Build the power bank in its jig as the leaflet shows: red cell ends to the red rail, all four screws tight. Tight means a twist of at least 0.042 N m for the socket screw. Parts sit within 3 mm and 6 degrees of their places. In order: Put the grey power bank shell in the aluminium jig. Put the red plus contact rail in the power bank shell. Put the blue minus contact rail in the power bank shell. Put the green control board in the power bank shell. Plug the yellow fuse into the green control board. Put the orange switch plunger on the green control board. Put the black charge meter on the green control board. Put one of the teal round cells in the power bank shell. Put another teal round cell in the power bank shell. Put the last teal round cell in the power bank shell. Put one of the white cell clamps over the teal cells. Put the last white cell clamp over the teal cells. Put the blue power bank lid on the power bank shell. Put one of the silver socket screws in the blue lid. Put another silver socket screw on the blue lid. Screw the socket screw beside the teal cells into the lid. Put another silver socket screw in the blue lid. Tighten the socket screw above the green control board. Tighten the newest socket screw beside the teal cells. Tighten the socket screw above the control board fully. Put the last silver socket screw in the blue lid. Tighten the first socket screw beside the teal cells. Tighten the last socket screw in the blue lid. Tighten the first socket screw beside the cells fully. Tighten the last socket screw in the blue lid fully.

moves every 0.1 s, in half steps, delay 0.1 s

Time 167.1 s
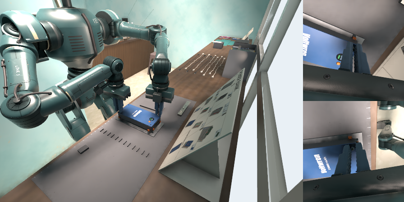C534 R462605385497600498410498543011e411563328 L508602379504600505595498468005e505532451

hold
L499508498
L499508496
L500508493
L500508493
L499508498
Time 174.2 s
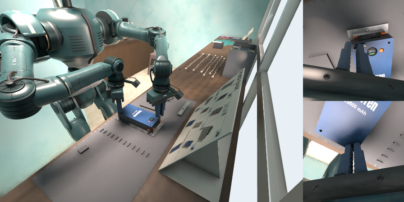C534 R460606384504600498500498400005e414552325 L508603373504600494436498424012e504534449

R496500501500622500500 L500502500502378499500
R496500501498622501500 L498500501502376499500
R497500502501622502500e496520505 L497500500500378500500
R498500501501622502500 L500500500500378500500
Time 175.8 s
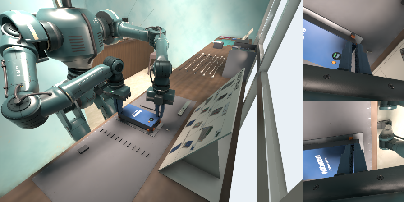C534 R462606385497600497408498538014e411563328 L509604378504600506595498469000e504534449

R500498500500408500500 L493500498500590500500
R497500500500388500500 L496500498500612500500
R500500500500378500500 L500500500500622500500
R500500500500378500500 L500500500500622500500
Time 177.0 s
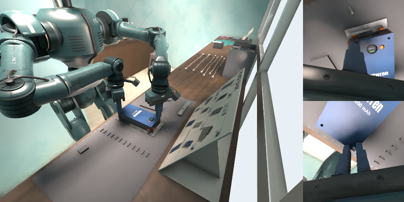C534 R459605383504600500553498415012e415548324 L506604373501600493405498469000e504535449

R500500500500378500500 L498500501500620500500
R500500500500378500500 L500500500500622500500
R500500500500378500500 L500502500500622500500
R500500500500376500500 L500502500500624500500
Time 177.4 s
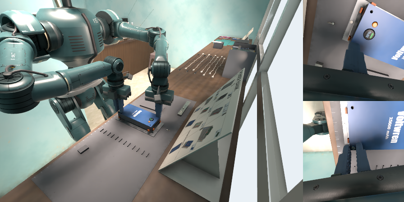C534 R460605381503600503599498487012e416545323 L504604374495600495415499553000e504535449

R500500500501378502500 L500500500500622500500
R500500500501378502500 L500498500500622500500
R500500500500378500500 L500498500500622500500
R500500500500378500500e507476500 L500500500500622500500
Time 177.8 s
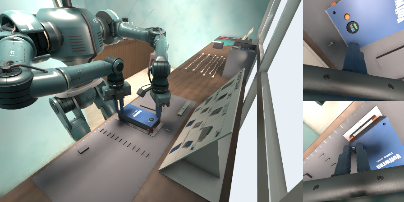C534 R462605381499600504573498569012e416541323 L504604376493600501487499599000e504535450

R500500500500378500500 L500500500500622500500
R500500500500378500500 L500500500500622500500
R498502501500378500500 L500500500500622500500
R500500500500382500500 L500502500502618499500
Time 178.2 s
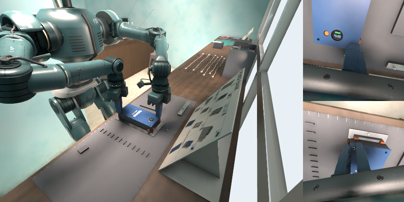C534 R463606383496600502493498600012e417537323 L505604378496600505569499573000e504535450

R500502500500396500500 L500502500502602499500
R500502500500422500488 L498500501500576500514
R500500500500484500500 L498500501500516500512
R500500500500544500500 L500500500500456500500
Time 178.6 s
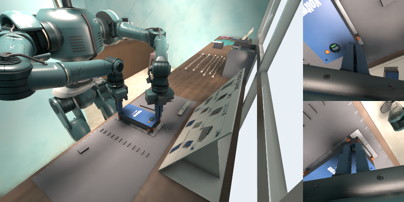C534 R463606384496600500446498584006e418536323 L506604378500600507595498531012e504535450

R500500500500590500500 L502498499500412500500e499492496
R500498500500612500500 L502498499500388500500
R502498499500622500500 L500498500500378500500
R502498499500622500500 L500500500500378500500
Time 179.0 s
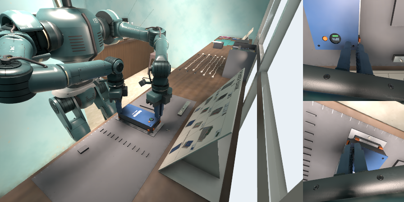C534 R463606382497600503516498599006e417539323 L505604377495600505550498587012e504534449

R500500500500622500500 L500500500500376500500
R500500500500622500500e497510500 L500500500500376500500
R500500500500624500500 L500500500498376501500
R500500500500624500500 L500500500498378501500
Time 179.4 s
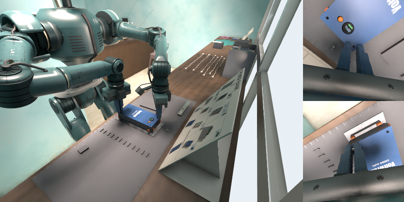C534 R461606381500600504587498550006e416542323 L504604375493600499464498593012e504535449

R500500500500622500500 L500500500500378500500
R498500501500622500500 L500500500500378500500
R498500501500622500500 L500500500500378500500
R498500501500622500500 L500500500500378500500
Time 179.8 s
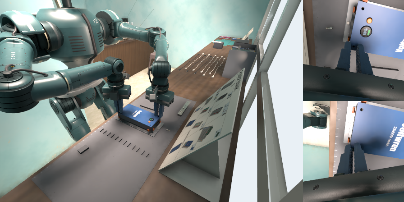C534 R460606382503600503594498465006e415546323 L505604374496600494405498531012e504535449

R500500500500622500500 L500500500500378500500
R500500500500622500500 L500498500500378500500e500492500
R500500500500624500500 L500500500500376500500
R500500500500624500500 L499500498500376500500
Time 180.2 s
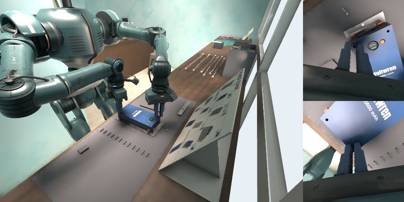C534 R459606383504600499531498405006e414550324 L507604373502600493416498446012e504534449

R498500501500622500500e495516504 L497502500500378500500
R498500501500622500500 L500500500500378500500
R500500500500622500500 L500500500500378500500
R500498500500622500500 L500500500500378500500
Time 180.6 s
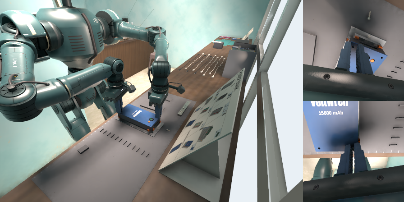C534 R460606385502600496446498416006e413554325 L508604374507600497488498401012e504534449

R500498500500622500500 L500500500500378500500
R498498501500622500500 L501500502500378500500
R500498500500622500500 L500500500501378502500
R501498502500618500500 L500500500501382502500
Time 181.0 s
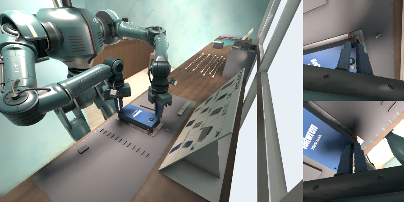C534 R461606385498600496401498488006e412560327 L508604376506600504569498428012e504534449

R501500502500604500500e498518507 L497500500500396500500
R501500502500582500500 L498500501500418500500
R501498502500548500500 L500500500500452500500
hold
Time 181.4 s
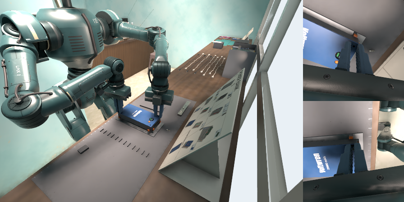C534 R462606384496600497411498546006e412563329 L507604377503600506598498479012e504534449

L500500500500498500500
R501500502502500499500
hold
hold
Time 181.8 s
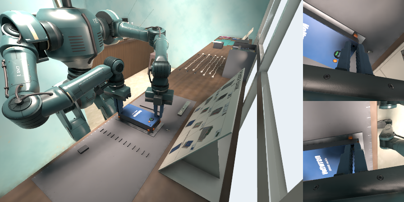C534 R462606384496600498412498547006e411563329 L507604377503600507598498480012e504534449

R501498502500500500514
R501498502500500500506
hold
hold
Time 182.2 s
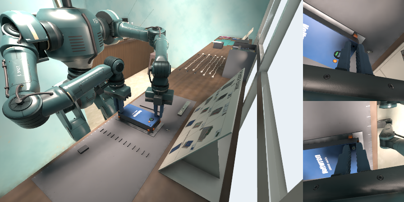C534 R463606385496600498412498547012e412563329 L507604377503600507598498480012e504534449

R499498498 L500498500
R499486496 L502488499500506500500
R500470490 L503480498500512500500
R498452474 L503482498500522500500
R494444449500498500505e480456467 L503492498500532500505
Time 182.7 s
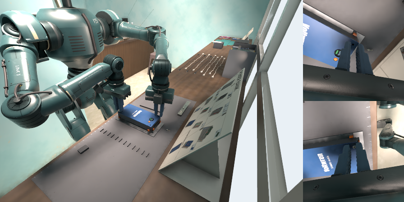C534 R463601383496600498412498547012e411561327 L508601377503600506597498475012e504533449

R494458419e455452457 L505496496500546500500
R494480399500498500500 L506498495500558500500
R494496399 L508500494500572500500
R495500411500498500500 L510500493500584500500
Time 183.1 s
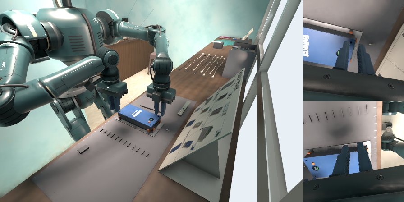C534 R461594366497600498411498545017e400553319 L510600375505600505581498442017e503533448

R497500440 L510500493500598500500
R497500467 L510500493500608500500
L511502492500614500500
R500500497 L512500493500618500500
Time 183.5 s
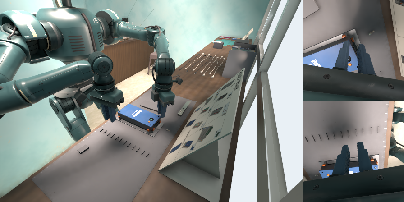C534 R461594355497600498411498545017e395551317 L512600372507600500523499403017e502533446

L511500492500620500500
R500500500 L513498490499618498500
L513500490499618498500
L514500492500620500500
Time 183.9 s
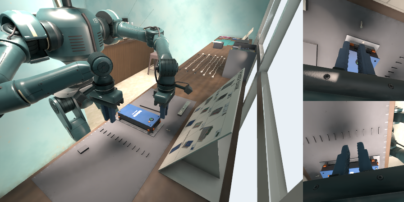C534 R461594355497600498411498545017e395551317 L513600369505600495442498419017e501534444

L513504490500620500500
L513504490500620500500
L513506490500620500500
L511506492500620500500
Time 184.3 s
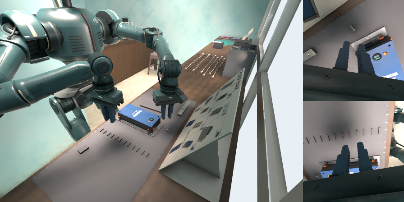C534 R461594355497600498411498545017e395551317 L514601367499600493400498492017e498535441

L511510492500618500500
L514512492500618500500
L513516490500614500500
L510516490500608500500
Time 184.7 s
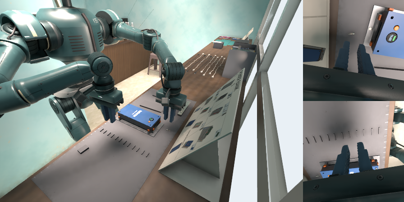C534 R461594355497600498411498545017e395551317 L515603366494600496428498570017e496537438

L510518493500598500500
L508518494500586500500
L506516495500574500500
L506514495500562500500
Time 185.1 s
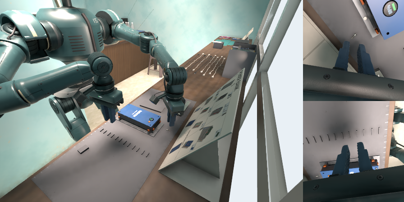C534 R461594355497600498411498545017e395551317 L517607366493600501488498599017e492539434

L505514496500548500500
L502512496500534500500
L502510499499522498500
L502506499499512498500
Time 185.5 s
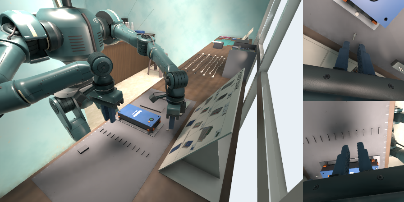C534 R461594355497600498411498545017e395551317 L518610366493600503519498598017e490541432

L503504500500504500500
hold
L499502498
hold
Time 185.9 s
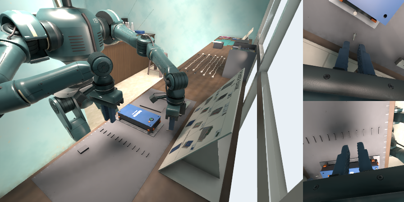C534 R461594355497600498411498545017e395551317 L518610366494600503523498597017e489541432

hold
hold
L500512500
L498526501500502500500
L498528501
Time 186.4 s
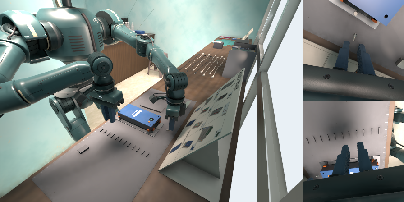C534 R461594355497600498411498545017e395551317 L518612366494600503523498597017e488543431

L499520498
L500510500
L500508500
hold
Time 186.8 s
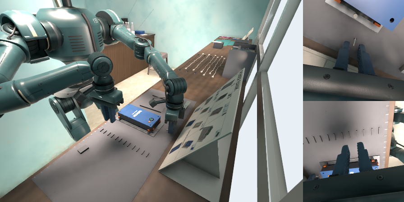C534 R461594355497600498411498545017e395551317 L518616366494600503524498597017e486545430

hold
L500502500500500500483
hold
hold
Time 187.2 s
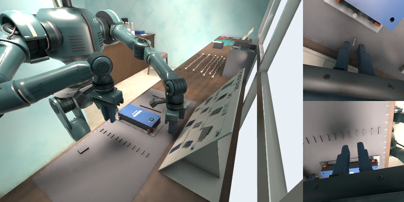C534 R461594355497600498411498545017e395551317 L518616366494600503523498597008e486545430

hold
hold
hold
L499486498
